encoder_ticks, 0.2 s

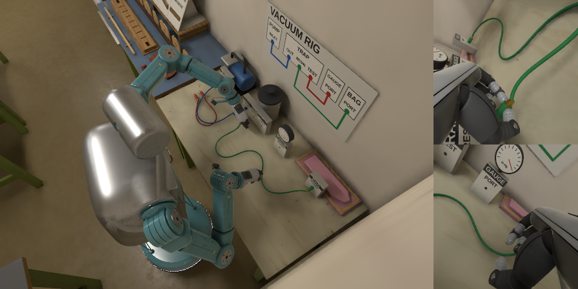R joints 30 20 -38 139 2 -108 42, 432 -127 93, 12 0 -99, 99 2 12, 14, tips 17 26 106, 17 68 108, 6 43 74. L joints 98 48 -111 92 112 -33 -56, 544 186 37, 20 3 -98, -16 99 0, 4, tips 17 -33 107, 19 -59 108, 7 -44 66. Torso joints 272. Base. Camera 198 -499 1179, 14 48 -87, 92 -38 -6
2390,2278,1621,3625,2067,820,2522,14,17,26,106,17,68,108,6,43,74,3162,2589,780,3092,3327,1667,1411,4,17,-33,107,19,-59,108,7,-44,66,272,0,0,2048

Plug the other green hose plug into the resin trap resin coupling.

2390,2278,1621,3625,2067,821,2522,14,17,26,106,18,68,108,6,43,73,3155,2582,789,3074,3335,1659,1398,0,17,-34,105,19,-55,106,7,-44,66,272,0,0,2048
